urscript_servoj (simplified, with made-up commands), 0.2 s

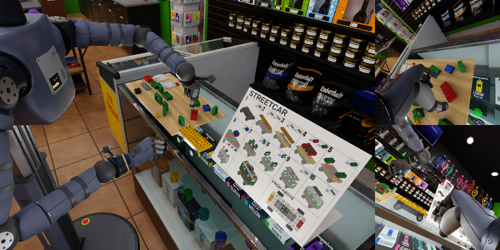R joints 1 37 -54 114 -91 -34 112, 452 -50 74, 78 37 -50, 45 21 87, 0, tips 21 44 80, 18 47 124, 6 43 74, -10 40 66, -22 39 60. L joints 77 36 -95 91 51 -102 130, 569 262 83, 0 0 -100, -27 -96 0, 48, tips 15 -4 124, 15 -90 126, 6 -44 74, -10 -40 66, -22 -39 60. Torso joints 864. Base. Camera 511 -748 674, 2 82 -58, 100 -3 0
right: servoj([0.0105, 0.6425, -0.9344, 1.9887, -1.5866, -0.5996, 1.9620])
right: rq_move(255)
right: set_thumb([0.021, 0.044, 0.080])
right: set_index([0.018, 0.047, 0.124])
right: set_middle([0.006, 0.043, 0.074])
right: set_ring([-0.010, 0.040, 0.066])
right: set_little([-0.022, 0.039, 0.060])
left: servoj([1.3504, 0.6361, -1.6494, 1.5847, 0.8974, -1.7888, 2.2655])
left: rq_move(127)
left: set_thumb([0.015, -0.004, 0.124])
left: set_index([0.015, -0.090, 0.126])
left: set_middle([0.006, -0.044, 0.074])
left: set_ring([-0.010, -0.040, 0.066])
left: set_little([-0.022, -0.039, 0.060])
set_torso([0.864])
set_base([0.000, 0.000, 0.0000])

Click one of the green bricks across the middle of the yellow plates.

right: servoj([0.0103, 0.6424, -0.9341, 1.9890, -1.5860, -0.5993, 1.9611])
right: set_thumb([0.021, 0.045, 0.080])
right: set_index([0.017, 0.048, 0.125])
left: servoj([1.3381, 0.6741, -1.6143, 1.5045, 0.9232, -1.8077, 2.2934])
left: rq_move(128)
left: set_index([0.015, -0.090, 0.125])
left: set_little([-0.022, -0.039, 0.059])
set_base([0.000, 0.000, -0.0003])
